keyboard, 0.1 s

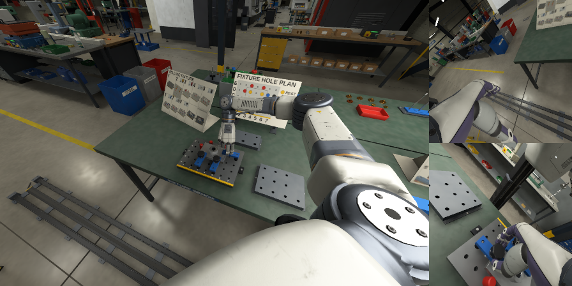R 74 540 471, 1 100 1, -9 1 -100, 30, tips 14 23 124, 24 69 126, 7 68 125, -10 40 66, -21 39 60. L -579 277 24, 0 100 0, 47 0 -88, 96, tips 15 12 123, 21 -106 124, 4 -106 125, -13 -107 122, -28 -104 102. Base. Head -28 47. Camera 1493, 0 73 69, 100 0 0

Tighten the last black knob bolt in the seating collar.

R> e12 x18 thumb 2 14 -5 index -1 -7 -2 middle 0 -7 -3 ring 0 0 -2 little 0 0 -2
